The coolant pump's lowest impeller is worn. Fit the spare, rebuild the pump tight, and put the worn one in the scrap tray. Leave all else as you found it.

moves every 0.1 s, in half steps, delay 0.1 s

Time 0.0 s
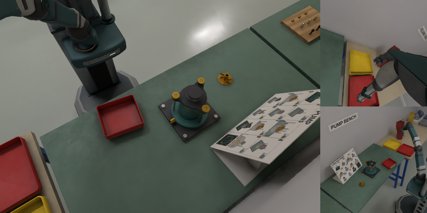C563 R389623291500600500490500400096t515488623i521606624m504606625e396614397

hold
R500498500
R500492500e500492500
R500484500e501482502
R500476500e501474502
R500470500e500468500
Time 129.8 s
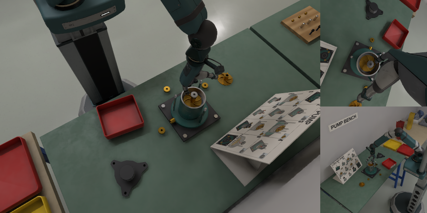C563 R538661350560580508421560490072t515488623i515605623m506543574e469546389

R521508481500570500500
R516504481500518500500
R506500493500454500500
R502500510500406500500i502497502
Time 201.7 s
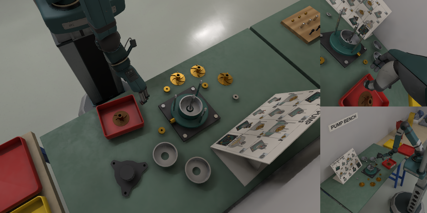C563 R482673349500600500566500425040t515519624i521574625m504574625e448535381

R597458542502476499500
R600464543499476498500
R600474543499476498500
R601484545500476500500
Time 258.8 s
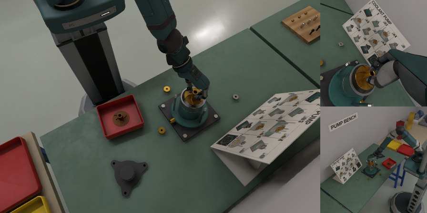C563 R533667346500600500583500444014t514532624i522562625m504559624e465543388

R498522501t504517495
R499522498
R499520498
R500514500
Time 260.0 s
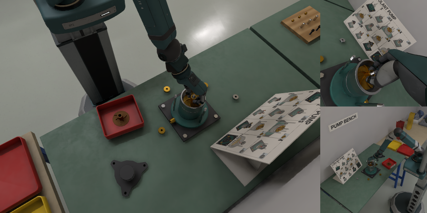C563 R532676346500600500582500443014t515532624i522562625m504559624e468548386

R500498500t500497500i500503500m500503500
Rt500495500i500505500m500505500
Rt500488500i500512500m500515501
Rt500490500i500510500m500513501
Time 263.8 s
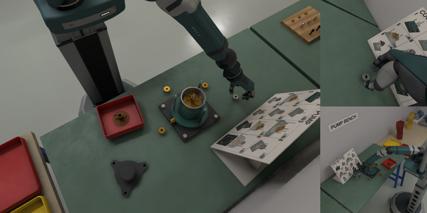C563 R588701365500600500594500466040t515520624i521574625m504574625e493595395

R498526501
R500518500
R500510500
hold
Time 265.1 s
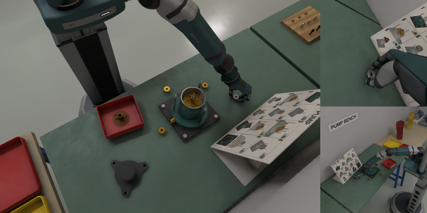C563 R588707365500600500594500466023t515527624i521565625m504566625e494601395

hold
Ri499489497
hold
R498496501t501513496i499489497m500496499
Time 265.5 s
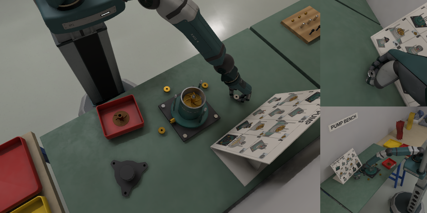C563 R588708365500600500594500466019t515530624i521565625m504563624e494601395

R498484501
R497466499
R489448493501502502500
R474436488501504504500
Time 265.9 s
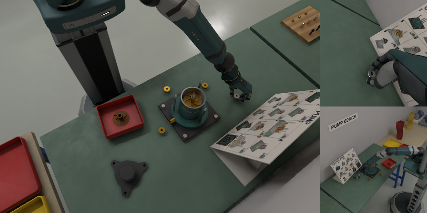C563 R587704365500600500594500466019t514530624i521565625m504563624e494597395

R459424483502504506500
R448420481503506507500
R443420479504506509500
R440420478504506511500
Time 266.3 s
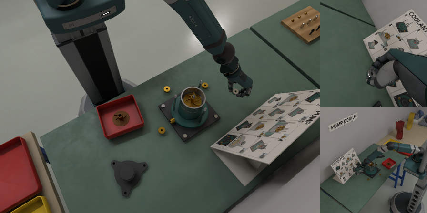C563 R579689362497600501593503463018t514530624i521565625m504563625e490579393

R440420476504508511500
R438424472506510511500
R433432470506510511500
R426444468504510511500
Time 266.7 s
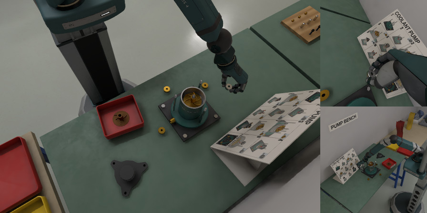C563 R566672357491599505590511458018t514530624i521564625m504563625e482561392

R419454467507510512500
R414464466508512514500
R420476468507512512500
R429486471506512511500
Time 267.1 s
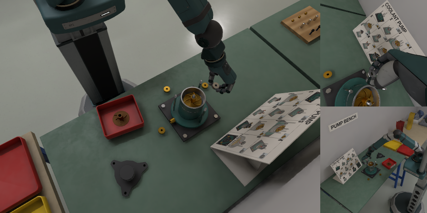C563 R549662351483598510585520451018t514530624i521564625m504563625e472549390

R439502474505510509500
R448516477505508507500
R468524484502504506500
R488524492t503513497
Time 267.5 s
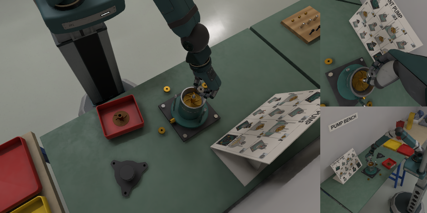C563 R536662346478596515580526446018t514530624i521564625m504563625e467545388

R499516496
hold
hold
hold
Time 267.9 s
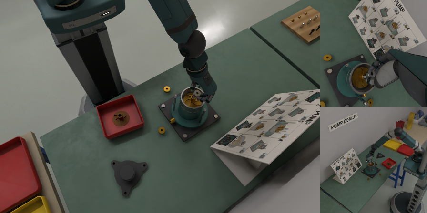C563 R534665345477596515579528446019t515530624i521564625m504563624e468547386

R498504501
R496508501
R496510501
R496508501
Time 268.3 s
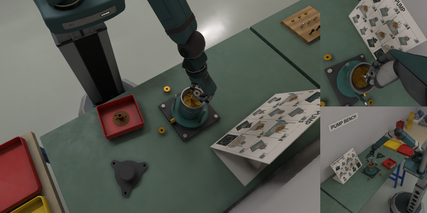C563 R534666345477596515579528446019t515530624i521564625m504563624e468547386

R498506501
R498504501
R496502501
R493502505499502498500
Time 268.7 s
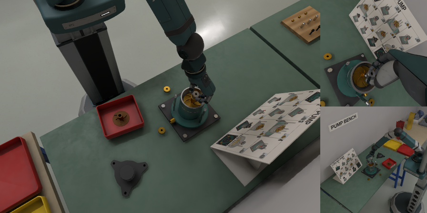C563 R534668345477596515579528446019t515530624i521564625m504563624e468548386

R491500505491502486500
R490502508483500477500
R490504508480500471500
R491504505480500471500
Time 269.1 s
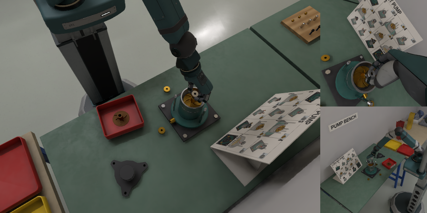C563 R533668346487599509581516444018t516530624i521565625m504563624e466545387

R494506502487500482500t501513496
R500506500
hold
hold
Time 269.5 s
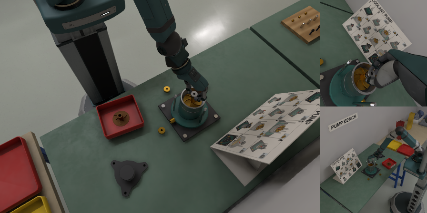C563 R532669346501600500582500443018t515530624i521565625m504563624e466544388

hold
Rt500510497i499492498m501497499
Rt500503499i500497499m500499499
Rt500499500i500501500m500501500
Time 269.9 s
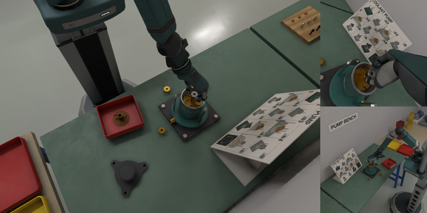C563 R532669346500600500582500443019t515530624i521565625m504563625e466544388

Rt500497500i500503500m500503500
Rt500495500i500505500m500505500
Rt500486500i500514500m500515501
Rt500488500i500511500m500512501
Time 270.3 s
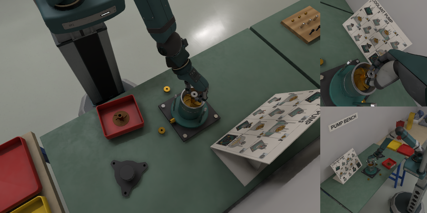C563 R532669346500600500582500443027t515526624i521568625m504566624e466544388

Rt500492500i500507500
hold
hold
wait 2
R500494500
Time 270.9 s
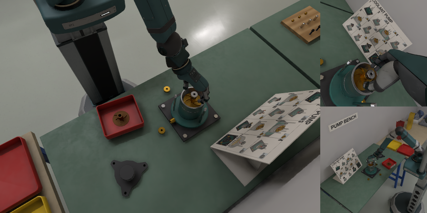C563 R532669346500600500582500443047t515516624i521578625m504577625e466544388

R500480500
R500468500499496503500
R492460497490478514500
R485458493483458528500
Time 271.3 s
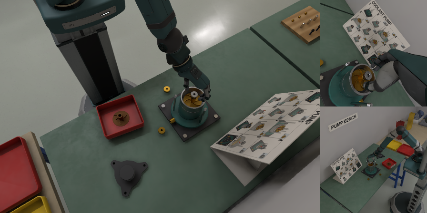C563 R532665346498600499584501446047t515516624i521578625m504577625e464542389

R481464488474436540500
R480472482470420546500
R483478477471412547500
R488480475475410546500
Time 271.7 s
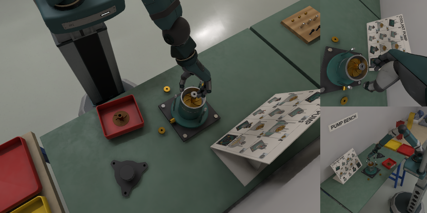C563 R527657342477593472597522491047t515516624i521578625m504577625e461538391

R493482477478408545500
R497484480481404541500
R503488484484402538500
R508490486487402535500
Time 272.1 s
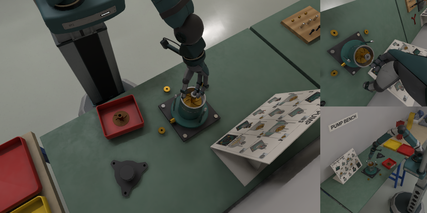C563 R526653337480579441571553547047t515516624i521578625m504577625e462539390

R512494491491400533500
R515498494495400532500
R517502500498400529500
R515504505501400525500
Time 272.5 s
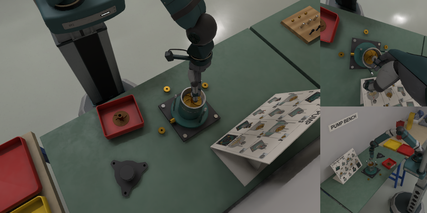C563 R530652335511573433508567574047t515516624i521578625m504577625e465543389

R512504508503408520500
R511506511504422516500
R508504510504444511500
R505502507503464507500
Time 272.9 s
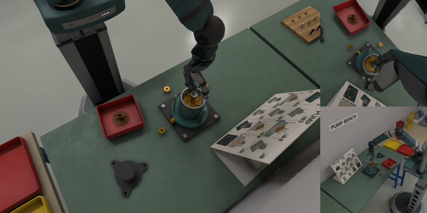C563 R534653338538578451453562563047t515516624i521578625m504577625e468546388

R501502504501482504500
hold
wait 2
Ri500501500
Rt500494501i498508501m500490495
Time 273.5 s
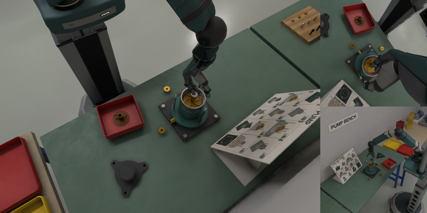C563 R535654339542580457445560558047t515516624i521578625m504577625e469547388

Rt500484501i496518501m501477480
Rt501476500i495524499m502470462
Rt501478498i496520497m502476460
Rm501490470
